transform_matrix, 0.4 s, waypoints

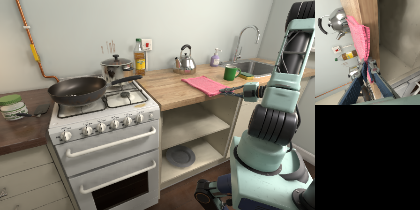R 150 -457 911, 89 -36 -28, -26 12 -96, 5. Camera 221 499 1287, 31 -83 -47, -94 -35 0
matrix: -0.380 -0.256 0.889 0.150 -0.925 0.116 -0.362 -0.457 -0.011 -0.960 -0.280 0.911; gripper: 0.005

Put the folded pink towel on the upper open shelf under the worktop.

matrix: -0.404 -0.541 0.738 0.157 -0.899 0.382 -0.213 -0.465 -0.166 -0.749 -0.641 0.984; gripper: 0.000
